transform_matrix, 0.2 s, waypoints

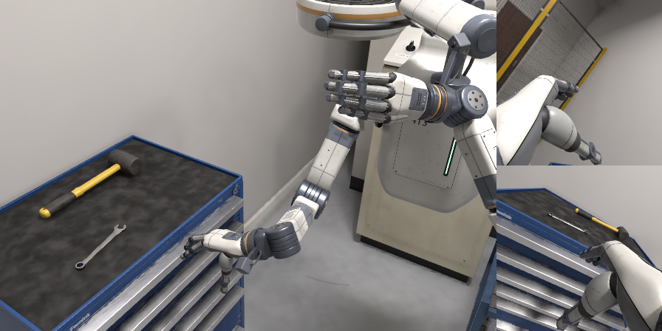R 485 -338 978, 20 -36 -91, -4 -93 36, 96, tips 15 -12 123, 21 105 124, 4 106 125, -13 107 122, -28 102 103. L 394 -106 1450, 24 -97 -1, -89 -22 -40, 96, tips 15 12 123, 21 -106 124, 4 -106 125, -13 -107 122, -28 -104 102. Camera 1045 152 1727, -70 -47 -54, -55 83 0
right matrix: 0.980 -0.036 0.196 0.485 0.038 -0.931 -0.362 -0.338 0.196 0.362 -0.911 0.978; gripper: 0.096; thumb: 0.015 -0.012 0.123; index: 0.021 0.105 0.124; middle: 0.004 0.106 0.125; ring: -0.013 0.107 0.122; little: -0.028 0.102 0.103
left matrix: -0.388 -0.890 0.242 0.394 -0.103 -0.219 -0.970 -0.106 0.916 -0.401 -0.007 1.450; gripper: 0.096; thumb: 0.015 0.012 0.123; index: 0.021 -0.106 0.124; middle: 0.004 -0.106 0.125; ring: -0.013 -0.107 0.122; little: -0.028 -0.104 0.102

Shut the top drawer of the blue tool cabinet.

done
